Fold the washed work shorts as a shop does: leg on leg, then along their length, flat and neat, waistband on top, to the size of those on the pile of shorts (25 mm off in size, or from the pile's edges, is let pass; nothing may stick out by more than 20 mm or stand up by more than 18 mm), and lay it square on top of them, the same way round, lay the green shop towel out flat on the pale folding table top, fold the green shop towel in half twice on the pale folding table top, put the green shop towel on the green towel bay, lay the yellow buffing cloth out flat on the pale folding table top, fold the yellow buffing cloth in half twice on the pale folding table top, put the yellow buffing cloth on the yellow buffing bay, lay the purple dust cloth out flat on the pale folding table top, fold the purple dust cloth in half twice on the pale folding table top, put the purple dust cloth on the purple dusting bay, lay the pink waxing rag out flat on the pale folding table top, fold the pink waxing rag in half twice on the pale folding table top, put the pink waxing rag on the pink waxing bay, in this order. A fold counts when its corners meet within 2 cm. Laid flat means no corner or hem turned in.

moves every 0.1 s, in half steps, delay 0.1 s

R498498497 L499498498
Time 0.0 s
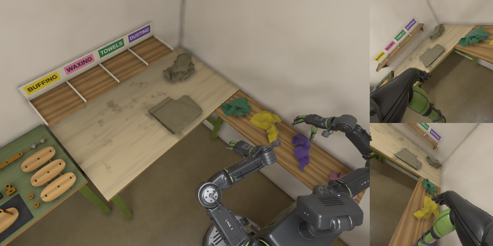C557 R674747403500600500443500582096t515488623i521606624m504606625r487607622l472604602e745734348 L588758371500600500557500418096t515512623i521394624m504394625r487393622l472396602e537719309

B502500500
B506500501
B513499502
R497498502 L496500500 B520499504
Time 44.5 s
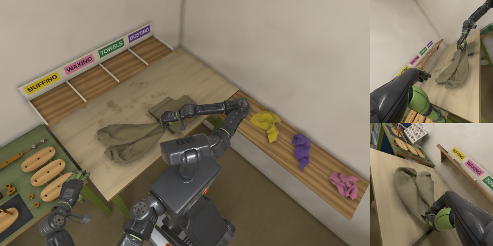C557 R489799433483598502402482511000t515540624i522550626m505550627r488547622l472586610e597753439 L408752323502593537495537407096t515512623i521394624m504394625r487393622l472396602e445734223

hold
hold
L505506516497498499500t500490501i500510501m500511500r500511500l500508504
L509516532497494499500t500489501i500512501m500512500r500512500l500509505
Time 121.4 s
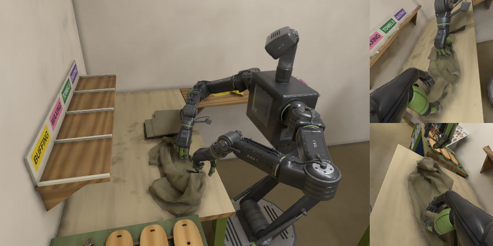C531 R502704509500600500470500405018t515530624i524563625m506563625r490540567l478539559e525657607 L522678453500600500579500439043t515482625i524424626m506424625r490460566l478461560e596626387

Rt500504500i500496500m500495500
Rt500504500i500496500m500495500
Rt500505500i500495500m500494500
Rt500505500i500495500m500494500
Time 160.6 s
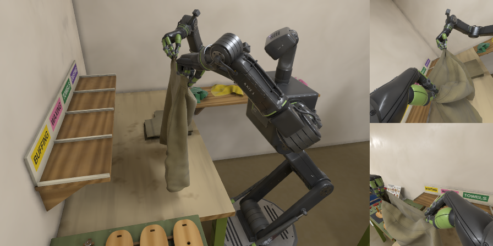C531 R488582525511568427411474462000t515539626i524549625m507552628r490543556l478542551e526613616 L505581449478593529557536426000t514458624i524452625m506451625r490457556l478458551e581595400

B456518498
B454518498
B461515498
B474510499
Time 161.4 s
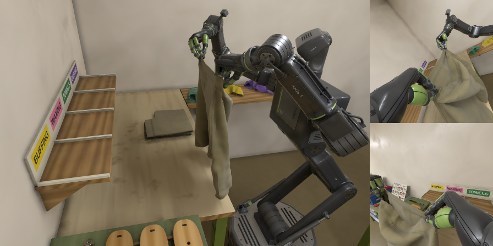C531 R515581522510568427411474463000t515539626i524549625m507552628r490543556l478542551e552614613 L532581446478593529556536426000t514458624i524453625m506451625r490457556l478458551e605595396

hold
hold
hold
hold
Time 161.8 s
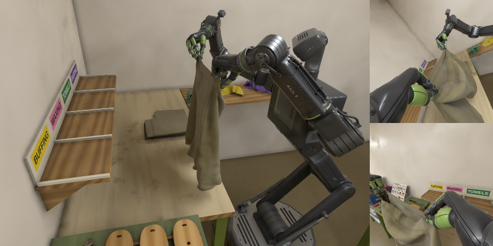C531 R515581522510568427411474463000t515539626i524549625m507552628r490543556l478542551e552613613 L532581446478593529556536426000t514458624i524453625m506451625r490457556l478458551e605595396

hold
hold
R504496502500500500500 L504498502500500500500
L506496501
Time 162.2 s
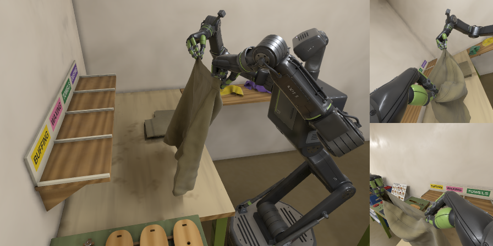C531 R514581522511568427411474463000t515539626i524549625m507552628r490543556l478542551e552614613 L531581446478593529556536426000t514458624i524452625m506451625r490457556l478458551e605596396

R509494505 L509494500
R515492505 L517492502
R525490508 L527490505501496503500
R535486511 L537486507501494503500
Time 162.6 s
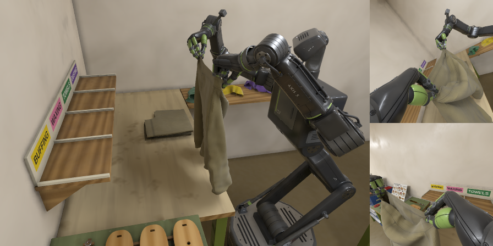C531 R517580522511567427411474463000t514539626i524548625m507552628r490543556l478542551e552613613 L533580447479593529556536425000t514458624i524453625m506451625r490457556l478458551e607595395

R542484510 L545484509502494501500
R548486511 L550486512502494501500
R551490515 L553490511502494501500
R551492515 L553492511502494501500
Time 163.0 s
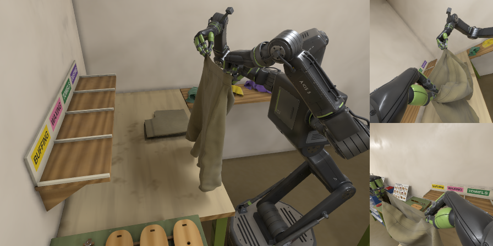C531 R524578524511567427411474463000t514539626i524548625m507552628r490543556l478542551e554612615 L541578449477593528558536428000t514458624i524453625m506451625r490457556l478458551e611596393

R555494515 L555494510502494501500e539502484
R561498517 L562496511502494501500
R564500519 L565498513
R563502518 L564500515500496500500
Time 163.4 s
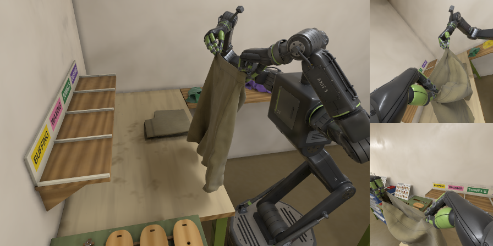C531 R536577526511567427411474463000t514539626i524548625m507552628r490543556l478542551e558611619 L553577452476593528561537430000t514458624i524453625m506451625r490457556l478458551e619596390

R550504516 L552502513500496500500
R534508513 L534506508500496500500
R516516508 L518514505
R504530504 L508528502
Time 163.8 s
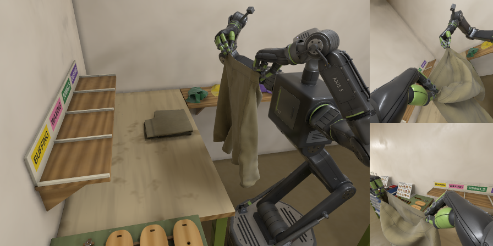C531 R546579529510567427411474463000t514539626i524548625m507552628r490543556l478542551e561612623 L563578454475593527563537431000t514458624i524453625m506451625r490457556l478458551e624598388

R499542502 L501542498
R497548501e525524526 L497550496
R496548503 L497550496e527528487
R496542503 L498544499
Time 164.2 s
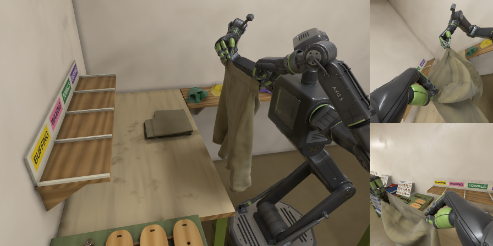C531 R546587529511567427411474463000t514539626i524548625m507552628r490543556l478542551e565616628 L563587454475593527563537432000t514458624i524453625m506451625r490457556l478458551e627603386

R498528504 L500530500
R499514502
hold
hold
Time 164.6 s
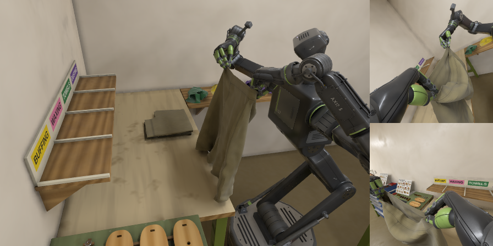C531 R546594529511567427411474463000t514539626i524548625m507552628r490543556l478542551e568619631 L563594454475593527563537432000t514458624i524453625m506451625r490457556l478458551e630606384

hold
hold
hold
hold
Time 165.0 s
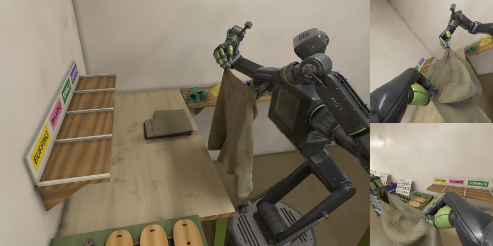C531 R546594529511567427411474463000t514539626i524548625m507552628r490543556l478542551e568619631 L563594454475593527563537432000t514458624i524453625m506451625r490457556l478458551e630606384

hold
hold
hold
hold
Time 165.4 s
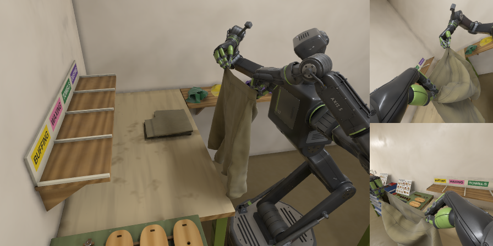C531 R546594529511567427411474463000t514539626i524548625m507552628r490543556l478542551e568619631 L563594454475593527563537432000t514458624i524453625m506451625r490457556l478458551e630606384

hold
hold
hold
hold
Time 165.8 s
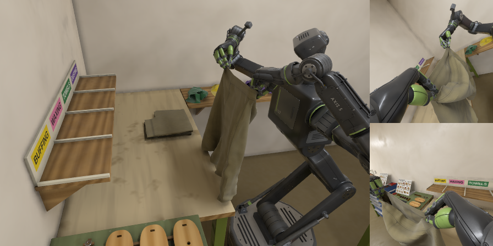C531 R546594529511567427411474463000t514539626i524548625m507552628r490543556l478542551e568619631 L563594454475593527563537432000t514458624i524453625m506451625r490457556l478458551e630606384

hold
hold
hold
hold
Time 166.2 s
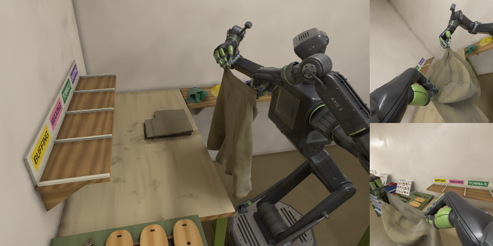C531 R546594529511567427411474463000t514539626i524548625m507552628r490543556l478542551e568619631 L563594454475593527563537432000t514458624i524453625m506451625r490457556l478458551e630606384

hold
hold
hold
hold
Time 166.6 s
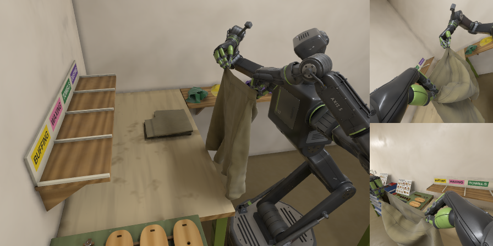C531 R546594529511567427411474463000t514539626i524548625m507552628r490543556l478542551e568619631 L563594454475593527563537432000t514458624i524453625m506451625r490457556l478458551e630606384

hold
hold
hold
hold
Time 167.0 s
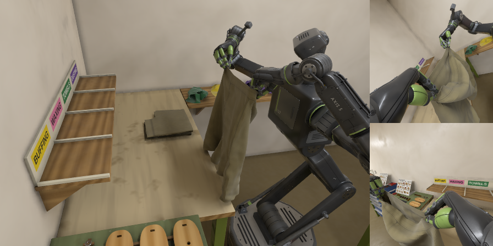C531 R546594529511567427411474463000t514539626i524548625m507552628r490543556l478542551e568619631 L563594454475593527563537432000t514458624i524453625m506451625r490457556l478458551e630606384

hold
hold
hold
hold
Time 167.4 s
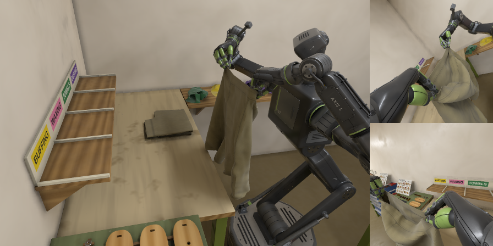C531 R546594529511567427411474463000t514539626i524548625m507552628r490543556l478542551e568619631 L563594454475593527563537432000t514458624i524453625m506451625r490457556l478458551e630606384

hold
hold
hold
hold
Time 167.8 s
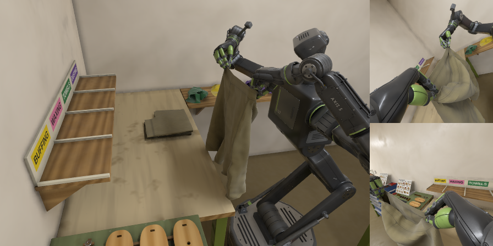C531 R546594529511567427411474463000t514539626i524548625m507552628r490543556l478542551e568619631 L563594454475593527563537432000t514458624i524453625m506451625r490457556l478458551e630606384

hold
hold
hold
hold
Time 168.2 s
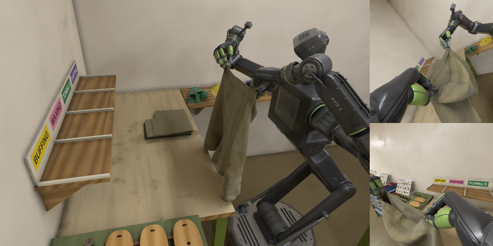C531 R546594529511567427411474463000t514539626i524548625m507552628r490543556l478542551e568619631 L563594454475593527563537432000t514458624i524453625m506451625r490457556l478458551e630606384

hold
R500512504 L500512500
R497528505 L498524499
R495542502503500499500 L495538497
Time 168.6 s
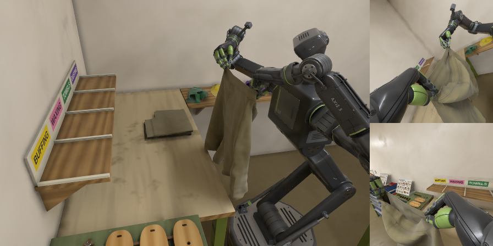C531 R546595529511567427411474463000t514539626i524548625m507552628r490543556l478542551e569620631 L563595454475593527563537432000t514458624i524453625m506451625r490457556l478458551e630607384

R493550501504500497500 L494548495501498503500
R489558499504500496500 L488558494
R487562500 L481560493
R483564498504502497500 L481564493
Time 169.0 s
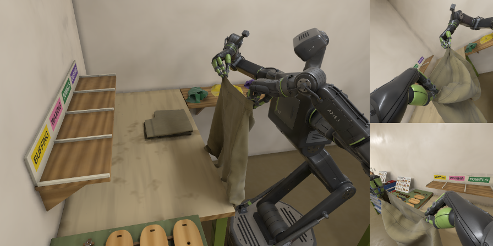C531 R544607528513568428411477462000t514539626i524549625m507552628r490543556l478542551e574624635 L560606454474593527563537432000t514458624i524453625m506451625r490457556l478458551e634613382

R479562498504502497500 L481564493
R476558499503500495500 L479558494502498501500
R474554498 L475554492
R467552494504500497500 L469552491
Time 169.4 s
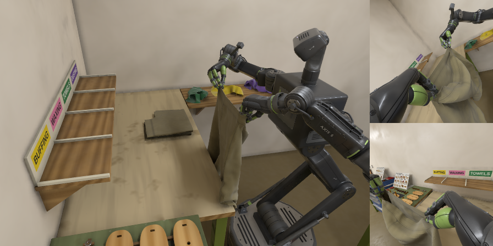C531 R540618527514569429410479462000t514539626i524549625m507552628r490543556l478542551e576627636 L556618453475593527563537432000t514458624i524453625m506451625r490457556l478458551e636617382

R462550492504502496500 L465550489501496503500
R454550490 L460548486e496504500
R452548489504500497500 L456546485500496500500
R451546491503500495500 L451544486500496500500
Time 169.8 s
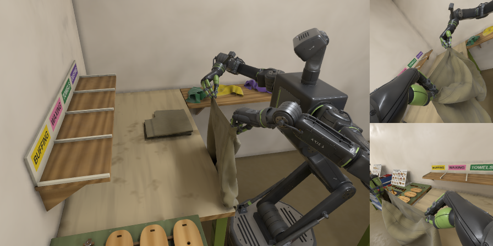C531 R531630525516569430409482462000t514539626i524548625m507552628r490543556l478542551e573631634 L548629451474593528564538433000t514458624i524453625m506451625r490457556l478458551e634619382

R448544492 L448546487
R445544493504502497500 L448544487501496503500
R444542492504502496500 L448542487
R446542491 L450542488499496502500
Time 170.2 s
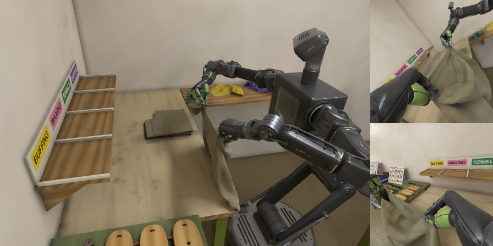C531 R520639523518570431409486461000t514539626i524549625m507552628r490543556l478542551e567635630 L537639448474593527565538434000t514458624i524453625m506451625r490457556l478458551e628620382

R447542489504500497500e474514476 L450542488499496502500
R447542489504500497500 L450540488501496503500
R446540491504500497500 L451540486501496503500
R448540492504502497500 L451538486
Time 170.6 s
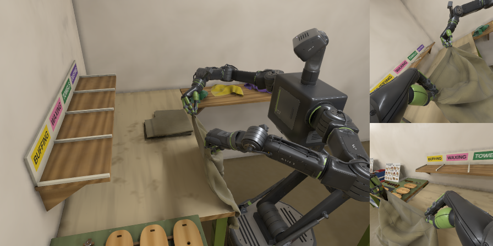C531 R507649519521570432409489461000t514539626i524548625m507552628r490543556l478542551e560640622 L525649446473593527566538435000t514458624i524453625m506451625r490457556l478458551e618623384

R449540490504502497500 L452536489499496502500e462508512
R447538493 L448534487
R448536496503500499500 L446532486501496503500
R447534493503500499500 L446534484
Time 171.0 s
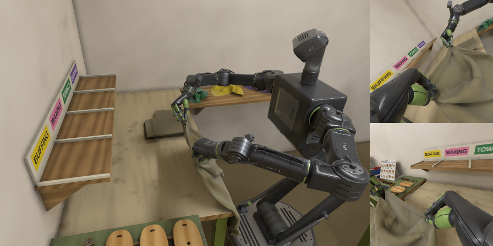C531 R497657517522571433408492461000t514539626i524548625m507552628r490543556l478542551e556644617 L515657443473593526567538436000t514458624i524453625m506451625r490457556l478458551e612625386

R446534491504502497500 L446534482500496500500
R448534492 L450532484
R454530494503500499500e479504462 L455526486501496503500
R463524497503500499500 L463520488
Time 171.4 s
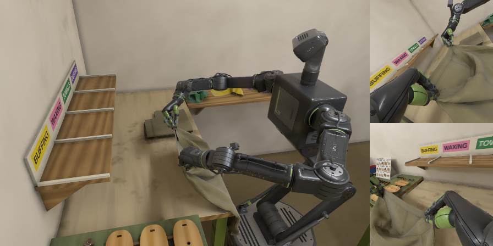C531 R486664515523571434408494461000t515539626i524548625m507552628r490543556l478542551e551647609 L503664441473593526568537437000t514458624i524453625m506451625r490457556l478458551e603630390

R474514498 L471512490
R487508500 L486506493
R496500504
hold
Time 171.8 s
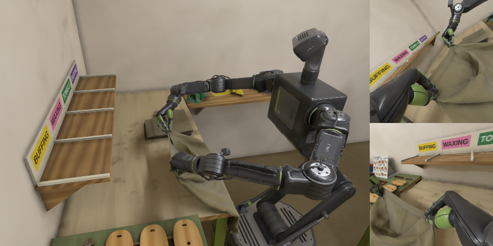C531 R480668513524571434408495461000t515539626i524548625m507552628r490543556l478542551e548648604 L497668439472593526568538437000t514458624i524453625m506451625r490457556l478458551e598632393

hold
L500498496
hold
B501500500
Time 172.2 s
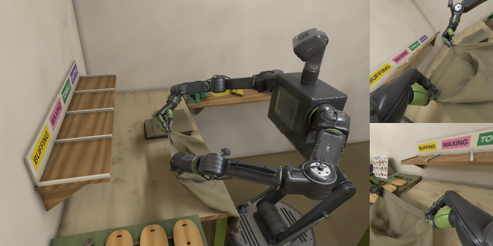C531 R480668513524571434408494461000t515539626i524549625m507552628r490543556l478542551e548648604 L497668439472593526568538437000t514458624i524453625m506451625r490457556l478458551e598632393

B508500500
B519500500
B530500500
R490504502503500499500 B539500500
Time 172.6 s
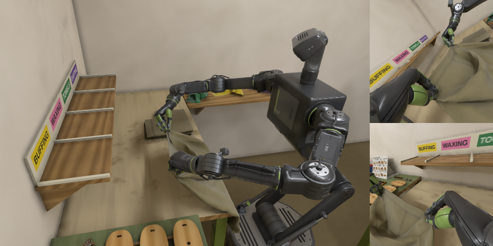C531 R478667513523571434408494461000t515539626i524548625m507552628r490543556l478542551e545648603 L494667439472592526568538437000t514458624i524453625m506451625r490457556l478458551e594632393

B546501501
B551501501
B552500500
B550500500
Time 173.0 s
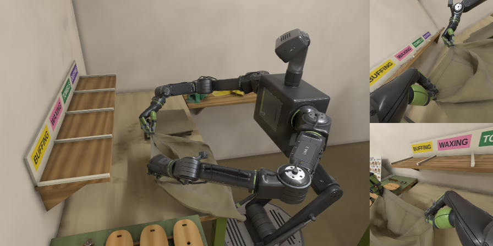C531 R458668508524572434408495461000t515539626i524548625m507552628r490543556l478542551e526648598 L475668434472593526568538438000t514458624i524453625m506451625r490457556l478458551e576632388

B546500500
B539500500
B531500500
B521501501
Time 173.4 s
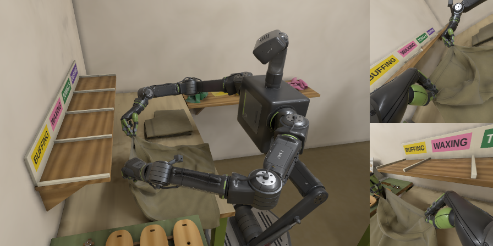C531 R438669503524572434408495461000t515539626i524548625m507552628r490543556l478542551e507648594 L455668429472593526568538438000t514458624i524453625m506451625r490457556l478458551e557632383

B509500500
hold
hold
L503496499
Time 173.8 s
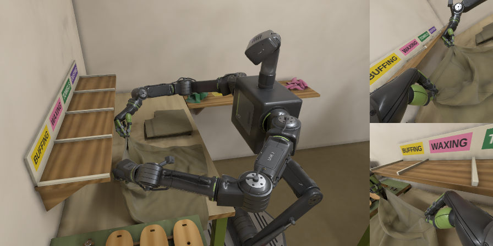C531 R433668502524572434408495461000t515539626i524548625m507552628r490543556l478542551e502647593 L450668428472593526568538438000t514458624i524453625m506451625r490457556l478458551e552632382

hold
hold
hold
hold
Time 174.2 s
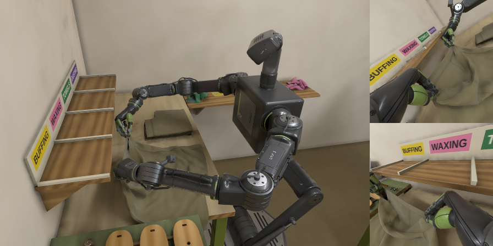C531 R433668502524572434408495461000t515539626i524548625m507552628r490543556l478542551e502648592 L450668428472593526568538438000t514458624i524453625m506451625r490457556l478458551e552632382

hold
hold
R502496501500500500500 L502498501500500500500
hold
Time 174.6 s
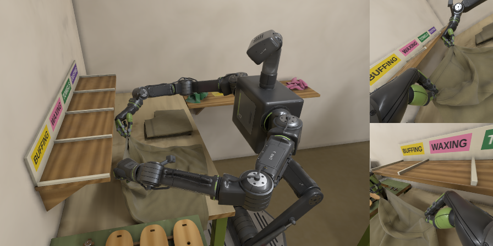C531 R433668502524572434408494461000t515539626i524548625m507552628r490543556l478542551e501648592 L450668428472593526568538437000t514458624i524453625m506451625r490457556l478458551e551632382

hold
hold
hold
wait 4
R500508504 L503506499
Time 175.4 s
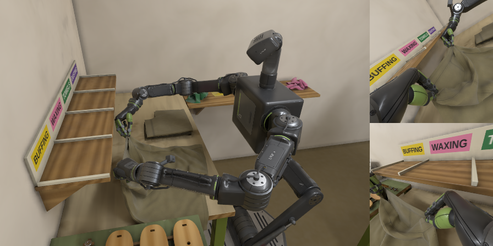C531 R433668502524571434408494461000t515539626i524548625m507552628r490543556l478542551e501648592 L450668428472593526568538437000t514458624i524453625m506451625r490457556l478458551e551632382

R500520504503500499500 L503518499
R503534504504500497500 L501530498
R501542503505500498500 L499536497
R499546502505500498500 L498544499
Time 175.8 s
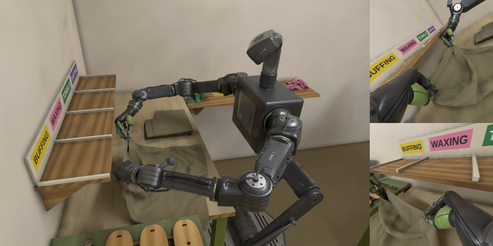C531 R433673502525572435408496461000t515539626i524548625m507552628r490543556l478542551e502650592 L450673428473593526568538437000t514458624i524453625m506451625r490457556l478458551e551635383

R496544503506502496500 L497548501
R496548503506502496500 L497550501500498500500
R496546503506500496500 L496546503
R495546502508500497500 L495546502498498499500e487518512
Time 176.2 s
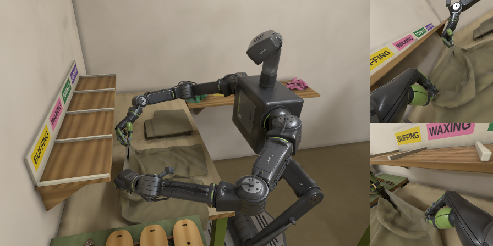C531 R432683502526574437408499462000t515539626i524548625m507552628r490543556l478542551e502653589 L449683429473593526568537437000t514458624i524453625m506451625r490457556l478458551e550641385

R493546501508500497500 L493548501496498498500
R491548500509500496500 L488548501495500497500
R487546500509500496500e489502468 L487548500496500496500
R485540499509500496500 L486546502
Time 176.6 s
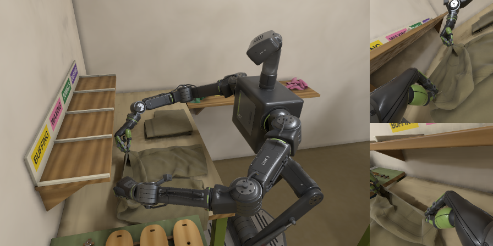C531 R430692502527576441408503461000t515539626i524548625m507552628r490543556l478542551e501656585 L447692429474594524569535437000t514458624i524453625m506451625r490457556l478458551e547644387

R485532499508500497500 L487536503496498498500
R488526501508498497500 L490530502496498498500
R492516503505500498500 L492520498
R497508501 L496510498498500499500
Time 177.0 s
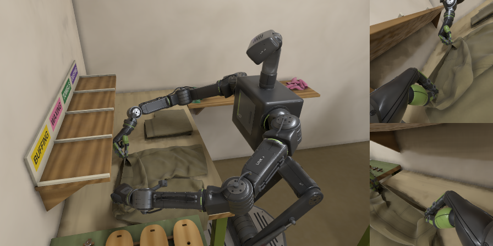C531 R427700501530578445408508461000t514539626i524548625m507552628r490543556l478542551e499656579 L444701429477595521570532436000t514458624i524453625m506451625r490457556l478458551e543647392

R499502502 L500502500
hold
hold
hold
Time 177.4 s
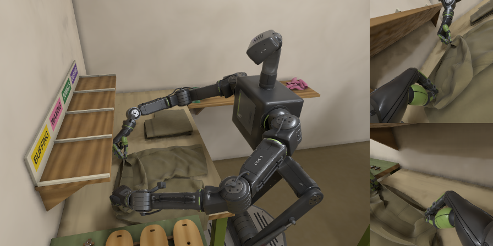C531 R426701501530578446408509462000t514539626i524548625m507552628r490543556l478542551e498656577 L443703429477595521570531436000t514458624i524453625m506451625r490457556l478458551e542648393

R504498502t506543477i494482491
Rt504530486i497491496m498487491r500499502l500499501
Rt502503496i501511501m499508498r500497506l501498506
R502498501t500482499i500521501m499515497r500498507l501498505
Rt500479499i499524499m498520498
Rt500479500i498519498m498517499r500500502l500500502
